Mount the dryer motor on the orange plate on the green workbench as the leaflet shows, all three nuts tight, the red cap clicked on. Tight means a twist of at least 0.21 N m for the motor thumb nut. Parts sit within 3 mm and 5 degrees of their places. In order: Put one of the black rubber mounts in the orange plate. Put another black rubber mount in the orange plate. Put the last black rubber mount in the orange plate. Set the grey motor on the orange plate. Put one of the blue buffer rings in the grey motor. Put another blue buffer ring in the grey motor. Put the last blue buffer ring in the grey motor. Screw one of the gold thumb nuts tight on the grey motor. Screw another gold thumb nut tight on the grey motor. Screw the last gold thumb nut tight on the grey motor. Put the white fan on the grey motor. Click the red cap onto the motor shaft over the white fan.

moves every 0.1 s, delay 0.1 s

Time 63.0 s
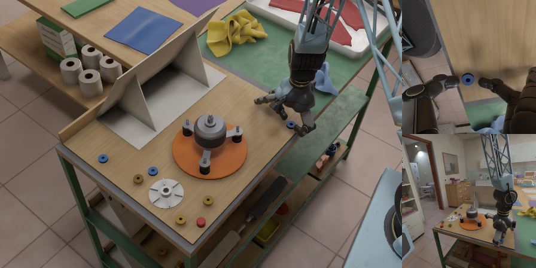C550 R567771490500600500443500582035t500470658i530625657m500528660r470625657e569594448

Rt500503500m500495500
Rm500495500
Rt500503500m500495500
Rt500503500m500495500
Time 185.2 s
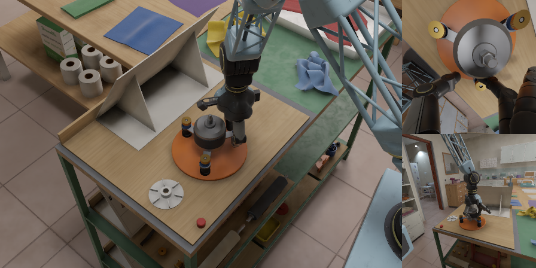C550 R520752465500600500478500598035t500469676i530624658m500527678r470625657e535583408

R516500516m500502500
R522499507
R521500499
R518500490m500494499
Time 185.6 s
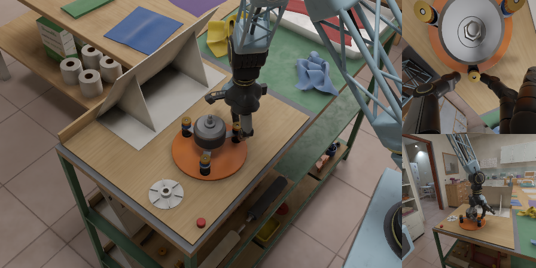C550 R526752470500600500478500598041t500469676i530624658m500534679r470625657e538583412

R514500487m500492498
R506500504m500491498
R498500526m500490498
R493500540
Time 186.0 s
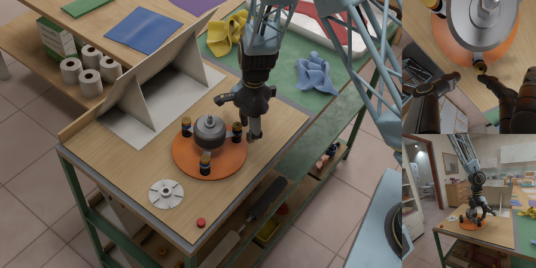C550 R531752470500600500478500598035t500469676i530624658m500528678r470625657e541581413

R492500538m500501500
R493500515m500503501
R493500491
R488500481
